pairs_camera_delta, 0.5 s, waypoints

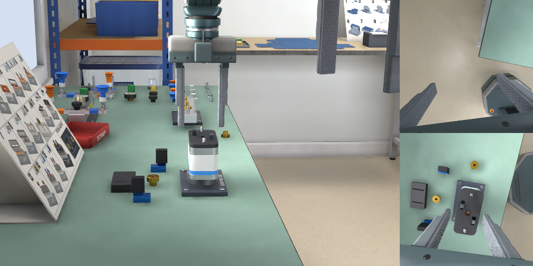R 2 -26 1281, -1 97 26, 100 -1 7, 68. L 199 -76 811, -1 97 26, -40 -24 89, 128. Base. Camera 439, 1 -97 -26

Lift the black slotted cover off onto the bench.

R: position x=+3 y=+26 z=+7 rotation rx=+0.0 ry=+1.4 rz=+0.3 | L: position x=+0 y=+0 z=+0 rotation rx=-0.1 ry=+0.0 rz=+0.0 | base forward=+0 left=+0 turn_left=+0.0
